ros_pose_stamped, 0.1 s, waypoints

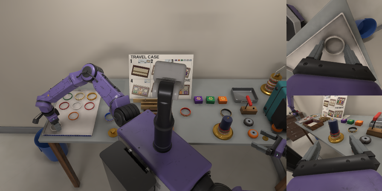R 583 -179 877, -8 97 -21, 100 8 0, 94. L -171 690 781, 0 0 -100, -5 100 0, 66. Base. Camera -271 -296 1858, 44 55 -71, 76 -65 -2
right_pose: {position: {x: 0.5832, y: -0.1786, z: 0.8770}, orientation: {x: -0.526, y: -0.572, z: -0.426, w: 0.463}}
right_gripper: {position: 0.0940}
left_pose: {position: {x: -0.1709, y: 0.6904, z: 0.7809}, orientation: {x: -0.025, y: 1.000, z: 0.000, w: 0.001}}
left_gripper: {position: 0.0658}
base: {forward: 0.0000, left: 0.0000, turn_left: 0.000}

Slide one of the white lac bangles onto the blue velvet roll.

right_pose: {position: {x: 0.5838, y: -0.1785, z: 0.8772}, orientation: {x: -0.525, y: -0.575, z: -0.424, w: 0.463}}
left_pose: {position: {x: -0.1699, y: 0.6905, z: 0.8172}, orientation: {x: -0.019, y: 1.000, z: 0.001, w: 0.000}}
left_gripper: {position: 0.0645}
base: {forward: 0.0008, left: 0.0000, turn_left: 0.001}
